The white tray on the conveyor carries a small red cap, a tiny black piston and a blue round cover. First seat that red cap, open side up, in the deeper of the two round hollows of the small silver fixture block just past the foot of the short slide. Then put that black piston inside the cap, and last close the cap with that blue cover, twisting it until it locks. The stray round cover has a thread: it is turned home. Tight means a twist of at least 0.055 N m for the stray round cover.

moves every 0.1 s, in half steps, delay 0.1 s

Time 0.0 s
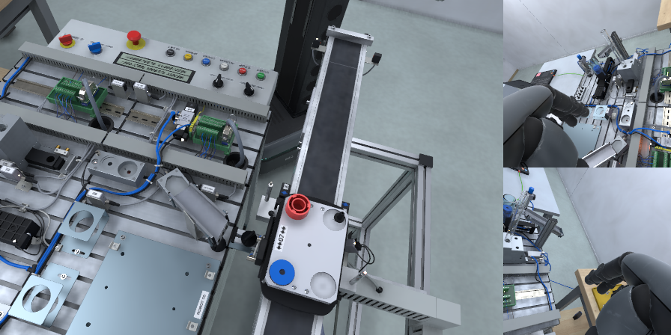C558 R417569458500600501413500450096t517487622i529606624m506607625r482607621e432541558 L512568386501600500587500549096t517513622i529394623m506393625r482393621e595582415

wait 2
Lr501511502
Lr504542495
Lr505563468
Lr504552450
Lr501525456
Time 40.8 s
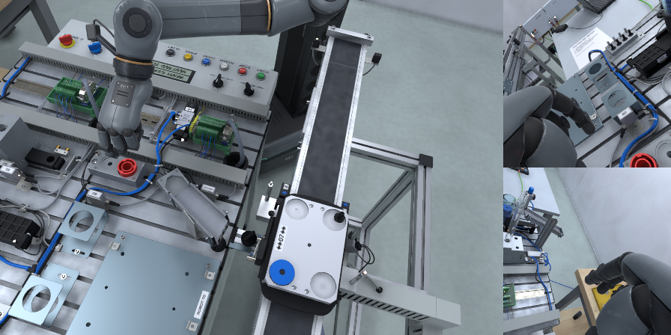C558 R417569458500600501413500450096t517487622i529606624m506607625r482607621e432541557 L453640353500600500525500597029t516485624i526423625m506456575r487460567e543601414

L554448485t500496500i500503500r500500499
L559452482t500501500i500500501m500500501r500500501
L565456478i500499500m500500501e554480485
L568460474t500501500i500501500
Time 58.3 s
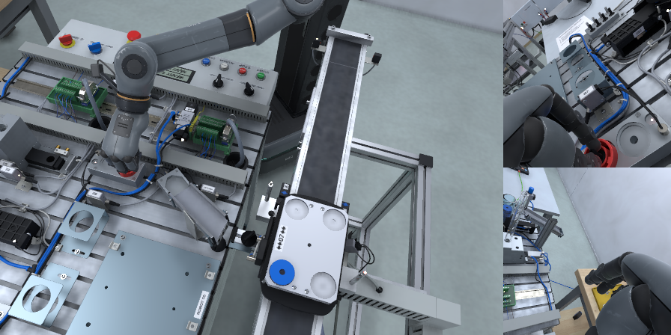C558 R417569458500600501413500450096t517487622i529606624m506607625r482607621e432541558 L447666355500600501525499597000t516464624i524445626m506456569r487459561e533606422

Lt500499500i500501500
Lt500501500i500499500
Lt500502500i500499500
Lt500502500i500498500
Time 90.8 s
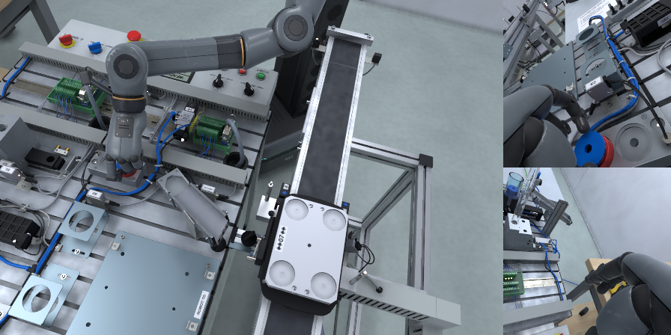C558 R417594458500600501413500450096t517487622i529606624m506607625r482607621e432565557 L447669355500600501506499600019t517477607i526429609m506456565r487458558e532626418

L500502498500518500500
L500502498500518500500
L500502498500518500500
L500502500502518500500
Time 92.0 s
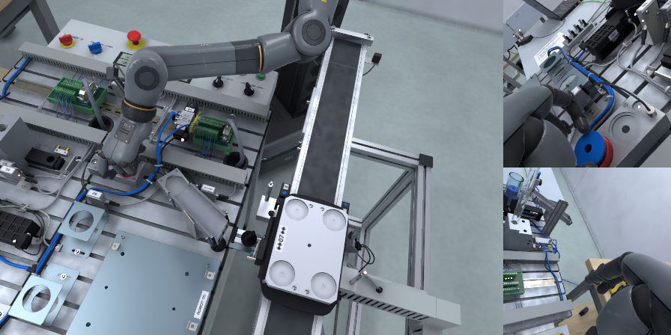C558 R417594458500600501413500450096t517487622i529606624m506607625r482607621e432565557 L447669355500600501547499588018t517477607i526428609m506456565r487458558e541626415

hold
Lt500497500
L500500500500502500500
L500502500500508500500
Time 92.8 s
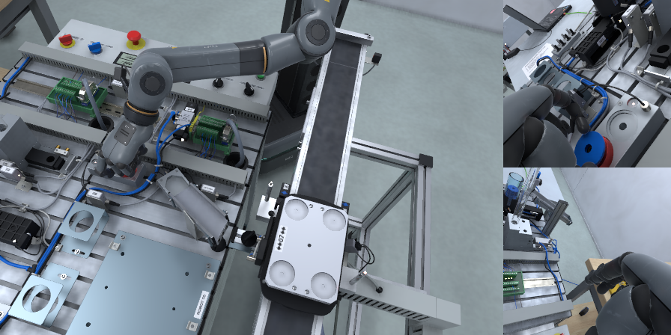C558 R417594458500600501413500450096t517487622i529606623m506607625r482607621e432565557 L447669355501600501557499582018t517477607i526429609m506456565r487458558e542625414

L500502498500520500500
L500502498500520500500
L500502498500518502500
L501502498500518502500
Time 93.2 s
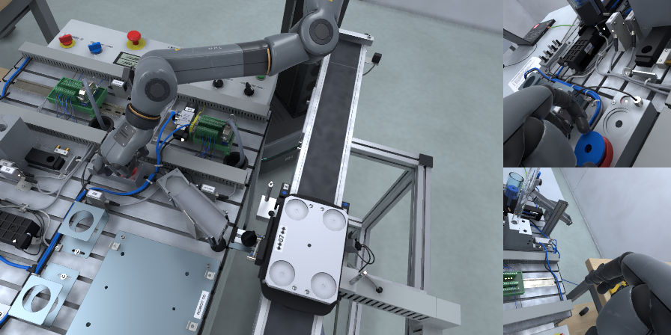C558 R417594458500600501413500450096t517487622i529606624m506607625r482607621e432565557 L447669355501600501568499573018t517477607i526429609m506456565r487458558e544624413

L502502500500518500500
L500502500500518500500
L500502498500518500500
L500500498500518500500
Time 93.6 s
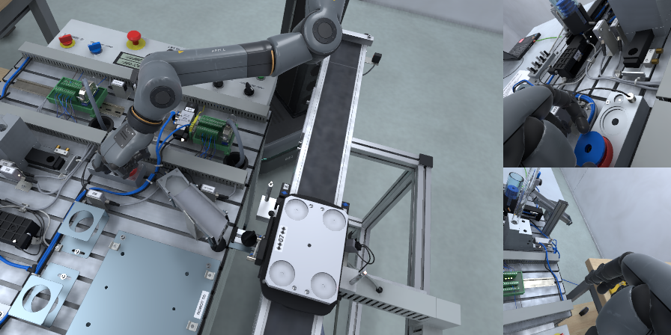C558 R417594458500600501413500450096t517487622i529606624m506607625r482607621e432565557 L447669355501600501577499563018t517477607i526429609m506456565r487458558e545623412

L500502498500518500500
L498502499500518502500
L500500498500520502500
L500500498500520500500t501497500i500505498
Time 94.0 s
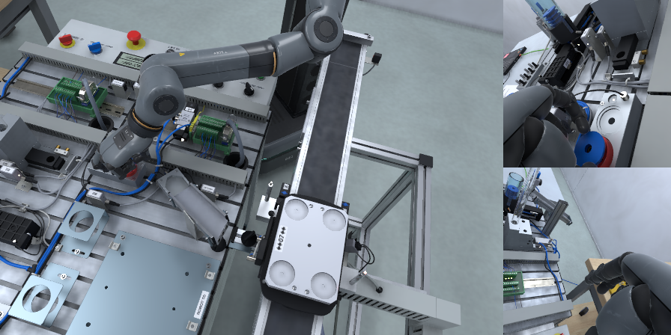C558 R417594458500600501413500450096t517487622i529606624m506607625r482607621e432565557 L447669354501600501587499550018t517477607i526429609m506456565r487458558e545622411

L500502498500518500500
L498502500500518500500
L500500500500518500500
L500498500500518500500
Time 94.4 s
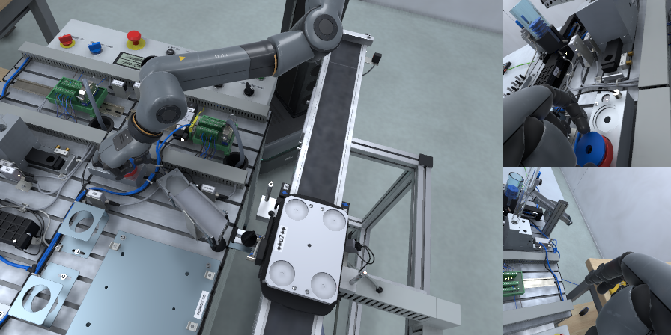C558 R417594458500600501413500450096t517487622i529606624m506607625r482607621e432565557 L446669354501600501592499539019t517478608i526429608m506456565r487458558e544621411

L500500500500518500500
L498500500500518500500
L498502500500518500500
hold
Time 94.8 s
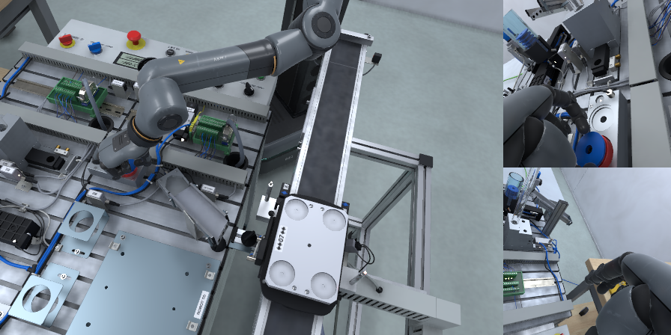C558 R417594458500600501413500450096t517487622i529606624m506607625r482607621e432565557 L446669354501600500597499525019t517478608i526429608m506456565r487458558e542619411

hold
hold
hold
L500502500
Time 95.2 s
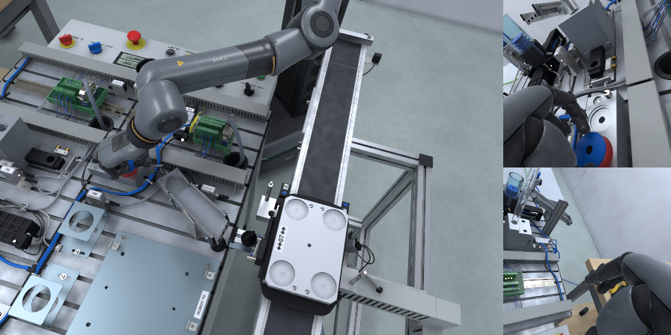C558 R417594458500600501413500450096t517487622i529606624m506607625r482607621e432565557 L446669354501600500597499524019t517478608i526430608m506456565r487458558e542619411

hold
L500502500
L502504500
hold
L500504500500504500500
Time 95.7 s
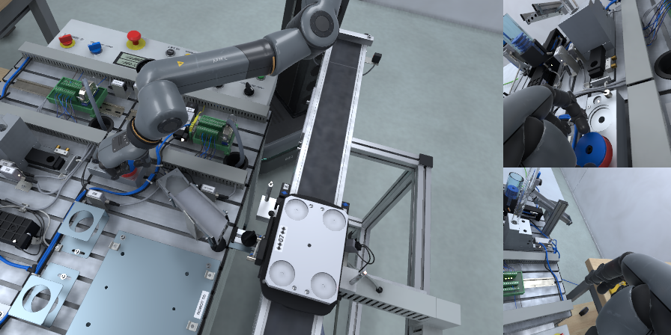C558 R417594458500600501413500450096t517487622i529606624m506607625r482607621e432565557 L446670354501600500597499524019t517478608i526430608m506456565r487458558e541619411

L500504500500510500500
L500504500500514500500
L500504500500514500500
L500504500500514500500
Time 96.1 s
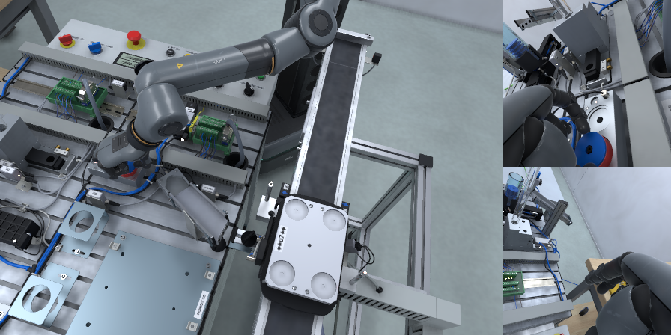C558 R417594458500600501413500450096t517487622i529606623m506607625r482607621e432565557 L446670354501600500599499516019t517478608i526430608m506456565r487458558e540618411

L500504500500514500500
L500502500500514500500
L500502500500514500500
L500504500502514500500
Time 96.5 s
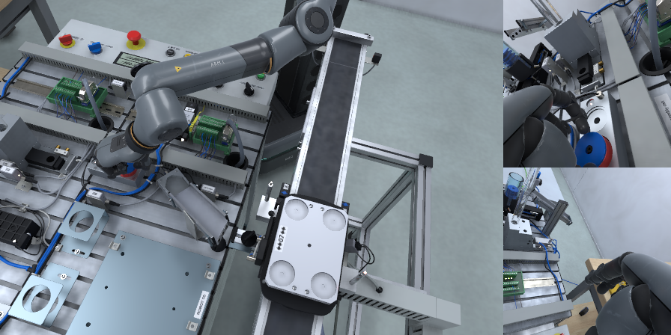C558 R417594458500600501413500450096t517487622i529606624m506607625r482607621e432565557 L446670354500600500600500505019t517478608i526430608m506456565r487458558e537616411

L500504500500514500500
L500502500500514500500
L500502500500514500500
L500504498500510500500
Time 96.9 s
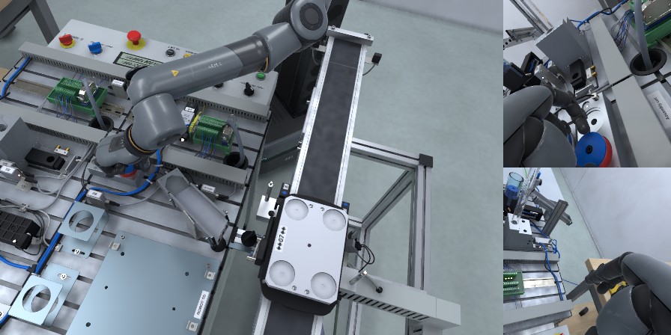C558 R417594458500600501413500450096t517487622i529606623m506607625r482607621e432565557 L446670354500600500600500496019t517478608i526430608m506456565r487458558e535615411

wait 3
L500502500t500498500i500502500
Lt499500500i500501500
Lt500501500i500499500
Lt500502500i500498500
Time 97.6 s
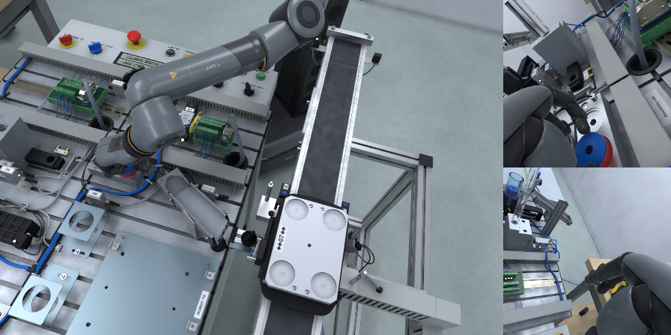C558 R417594458500600501413500450096t517487622i529606623m506607625r482607621e432565557 L446670354500600500600500492019t517478608i526430608m506456565r487458558e533614411

Lt500503500i500497500
Lt500503500i500497500
Lm500500503r500501503
Li500498500m500500506r500501505
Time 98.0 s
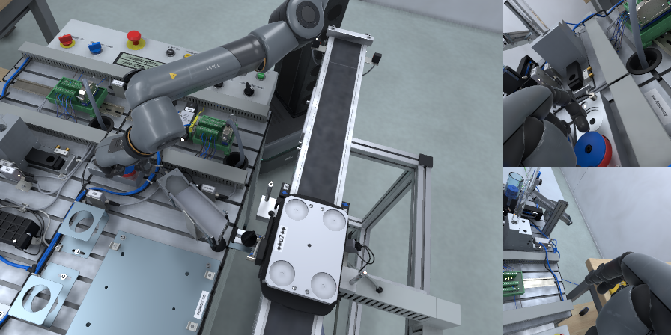C558 R417594458500600501413500450096t517487622i529606624m506607625r482607621e432565557 L446670354500600500600500493024t517481608i526426608m506456565r487458558e533614411

Lt500503500i500497500m500500506r500501505
L500498500m500500506r500501505
Lm500500504r500501504
Lm500500503
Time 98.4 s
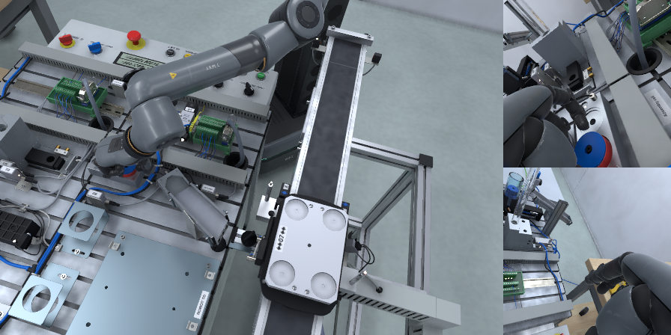C558 R417594458500600501413500450096t517487622i529606624m506607625r482607621e432565557 L446670354500600500600500493028t517484608i527424608m506456573r487460564e533614411

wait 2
L500498500r500500501
L500496500
L500494500
L500492500500498500500
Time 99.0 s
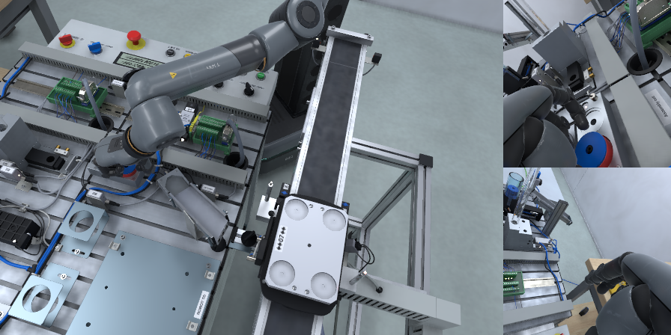C558 R417594458500600501413500450096t517487622i529606624m506607625r482607621e432565557 L446670354500600500600500493028t517484608i527423608m506456575r487460567e533614411

L500490502500494500500
L500490502500490500500
L500490500500486500500
L500488500500484500500
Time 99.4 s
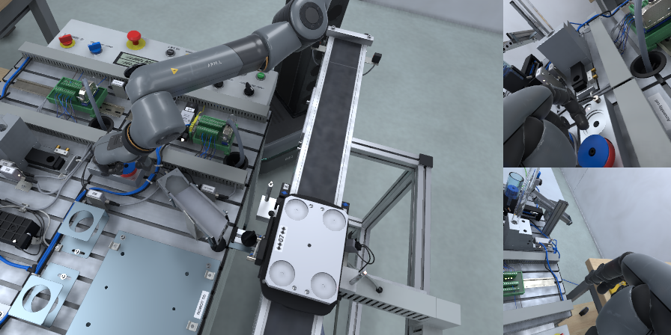C558 R417594458500600501413500450096t517487622i529606624m506607625r482607621e432565557 L446668354500600500600500497028t517484608i527423608m506456575r487460567e535615411

L500488502500482500500
L500488500500480500500
L500490500500476500500
L500490500500474500500
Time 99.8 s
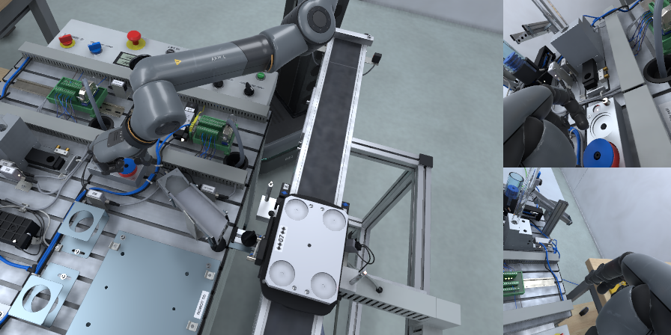C558 R417594458500600501413500450096t517487622i529606624m506607625r482607621e432565557 L446665354500600500599500510028t517484608i527423608m506456575r487460567e539616410

L500492502500474500500
L499494502500472500500
L500498502500470500500
L500498500500468500500
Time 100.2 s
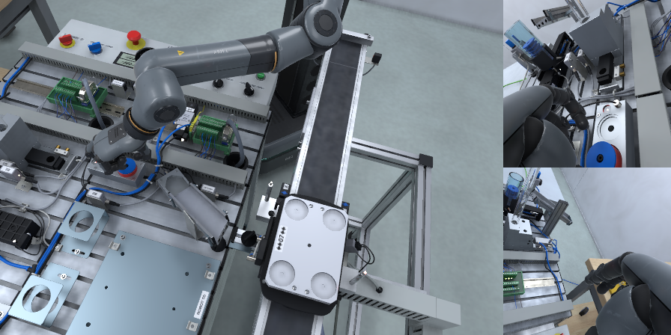C558 R417594458500600501413500450096t517487622i529606624m506607625r482607621e432565557 L446664354501600500595499530028t517484608i527423608m506456575r487460567e543618410

L500500500500466500500
L500500502500466500500t500501501i500499501
L500500502500466500500
L500500502500464500500t500502502i500498502
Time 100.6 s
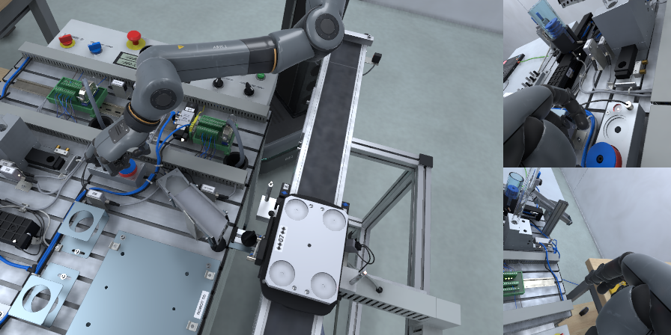C558 R417594458500600501413500450096t517487622i529606623m506607625r482607621e432565557 L446663354500600501583499555029t517485608i527423609m506456575r487460567e545621411

L500502502500464500500t500501501
L500500502500464498500t500502501i500498502
L500500502500462498500
L499500502500462500500t500502502i500498502
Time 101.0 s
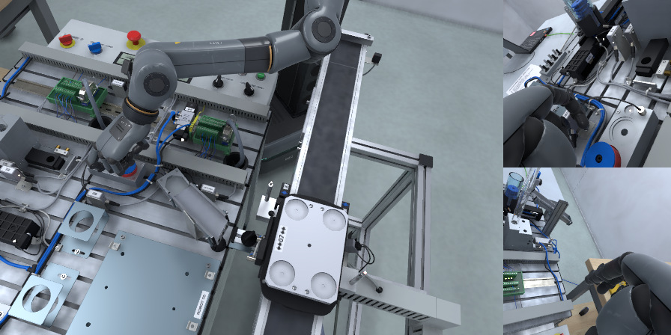C558 R417594458500600501413500450096t517487622i529606624m506607625r482607621e432565557 L446663355501600501565499576032t517487609i527421611m506456575r487460567e543623413

L500500500498462500500
L500498500498464500500t500502502i500498502
L500500500500464498500t500501502e479498505
L499500502500464498500t500502502i500499502
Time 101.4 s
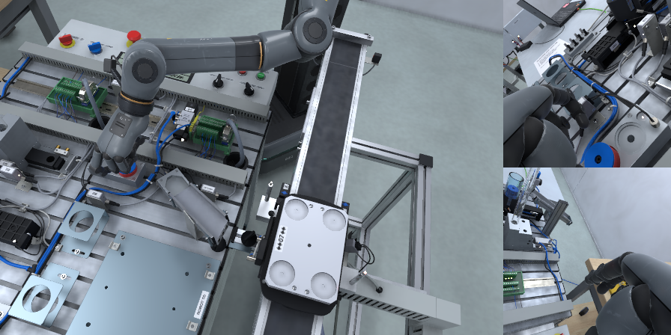C558 R417594458500600501413500450096t517487622i529606623m506607625r482607621e432566557 L446663355500600501542500591035t517489612i527418613m506456575r487460567e538624414

L499498502500464500500
L500500502500466500500t500502502i500499502
L500500502500468500500i500499502
L500500502500468498500t500501503i500498503
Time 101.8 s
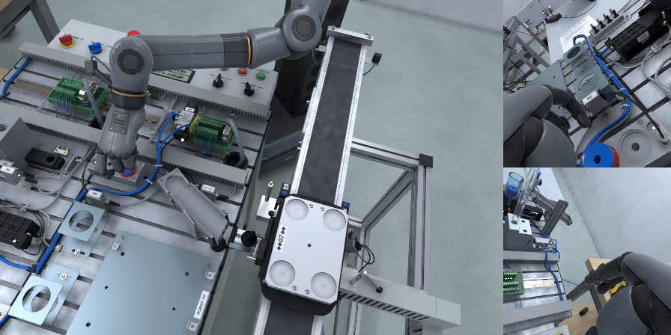C558 R417594458500600501413500450096t517487622i529606624m506607625r482607621e432566557 L446663355500600501519499598037t517490614i527417615m506456575r487460567e534624416

L500500502500470498500i500499502
L500500500500472500500t500501502i500499502
L500500500500472500500
L500498500500474500500t500502502i500498502
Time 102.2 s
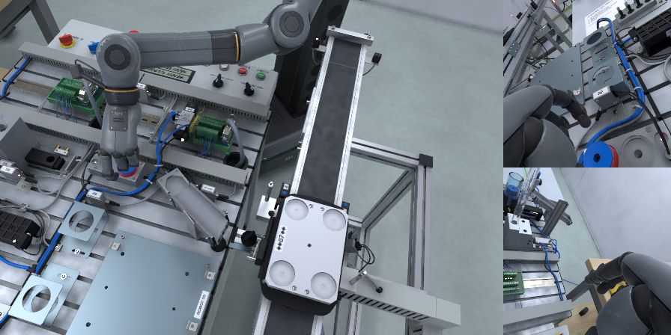C558 R417594458500600501413500450096t517487622i529606623m506607625r482607621e432566557 L446664355500600501494499600040t516492617i527415618m506456575r487460567e526623419

L500498502500478498500
L500500502500480498500t500502502i500498502
L500500502500482500500t501501502
L500500500500484500500t501502502i500499502
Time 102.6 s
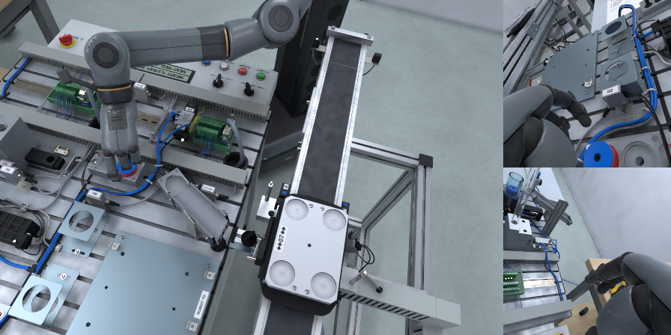C558 R417594458500600501413500450096t517487622i529606624m506607625r482607621e432566557 L446663355501600501479499598043t516494619i527413620m506456575r487460567e522622420

L500500500500486500500
L500500500500488500500t500502502i500499502
Lt500501502i500499502
L500500500500496500500
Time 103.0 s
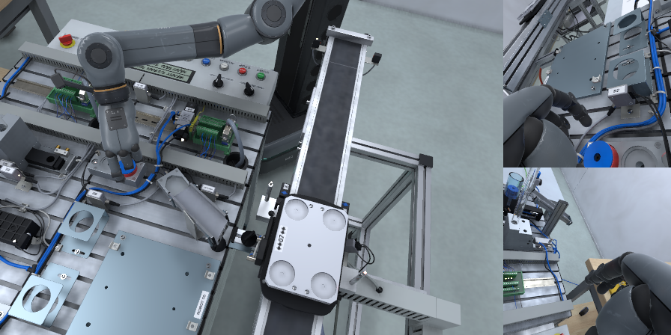C558 R417594458500600501413500450096t517487622i529606624m506607625r482607621e432566557 L446663355500600501468499595045t517496621i527412622m506456575r487460567e519620422

hold
hold
hold
Lt500502501i500498501m500500505
Lt500507501i500494501m500498520
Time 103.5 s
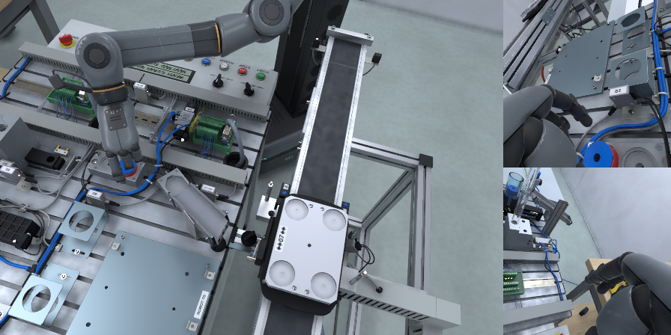C558 R417594458500600501413500450096t517487622i529606624m506607625r482607621e432566557 L446663355500600501467499594047t517497623i528410624m506456576r487460567e518620422

Lt500511500i501488500m500477541
Lt500512499i501489499m500445543
Lt500509499i501493500m500446529
Lt500506499i500497500m500459509
